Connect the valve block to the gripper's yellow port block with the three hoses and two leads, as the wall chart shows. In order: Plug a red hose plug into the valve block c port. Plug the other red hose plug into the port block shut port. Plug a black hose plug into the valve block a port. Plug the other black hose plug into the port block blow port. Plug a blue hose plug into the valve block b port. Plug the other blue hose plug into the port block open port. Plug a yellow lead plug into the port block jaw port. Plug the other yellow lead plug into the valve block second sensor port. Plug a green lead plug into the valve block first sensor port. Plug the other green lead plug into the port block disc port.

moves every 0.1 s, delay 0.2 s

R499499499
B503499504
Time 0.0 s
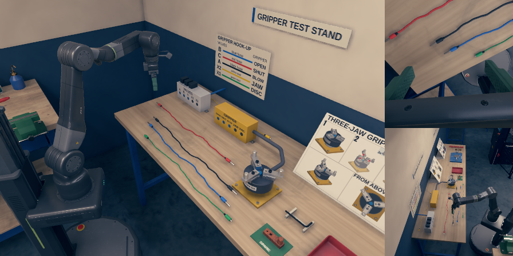C536 R447662571500600500518500402110e385595503

B512495514
B525491527
B537487540
B545484550
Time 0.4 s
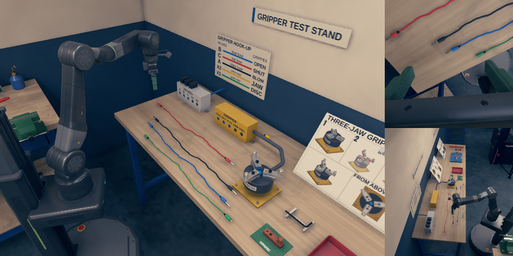C536 R447661575500600500523500403110e389595503

B552482558
B556481562
B558481564
B557482563
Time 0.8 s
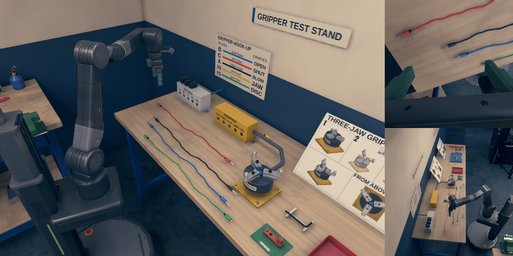C536 R450661588500600500539500408110e405595507

B552483558
B545485550
B536487541
B525490529
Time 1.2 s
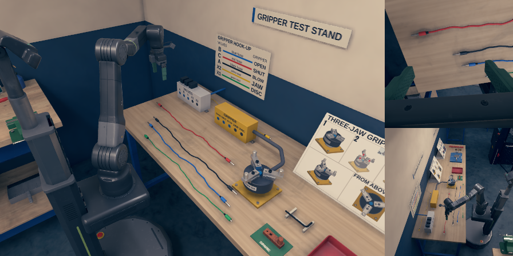C536 R451662603500600500556500417110e420595515

R499499498 B513495515
hold
hold
hold
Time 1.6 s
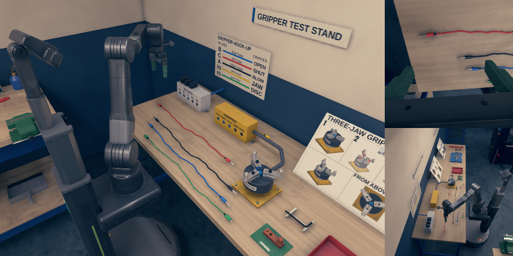C536 R450662606500600500560500420110e424595517

hold
hold
hold
hold
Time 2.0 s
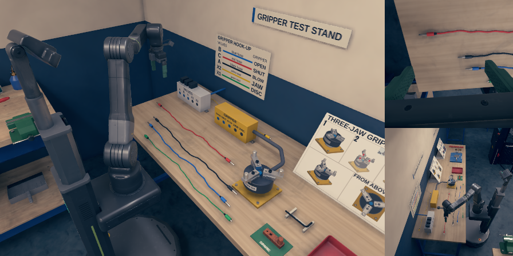C536 R450662606500600500560500420110e424595518

R499503500500497500497
R499508502501493499492
R499513503501488499500
R499515502502485499486
R498516503502484498500
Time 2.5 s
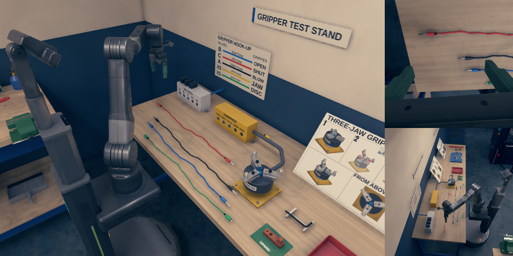C536 R449664607501600501566500424108e424595519

R497516503502484498494
R497517505502484499500
R497517505502484499495
R497518504502484499500
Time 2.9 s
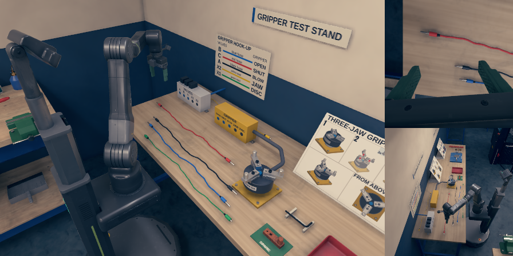C536 R449672609502600503582500443090e423596520

R498518503502484499494
R498517504503485499500
R497516504503485499495
R498516504502484499500
